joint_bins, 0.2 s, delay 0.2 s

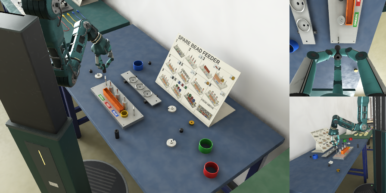R joints -5 -2 121 -38 -102 -122, 377 -39 152, 0 0 -100, -40 92 0, 13, tips 0 -13 152, 12 7 152, -15 9 153. Torso joints 812. Base. Camera -706 -648 1078, 69 24 -69, 32 -95 -1

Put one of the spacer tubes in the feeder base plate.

128 127 129 128 128 129 0 128 128 128 128 129 128 128 127 128 128 128 128 128
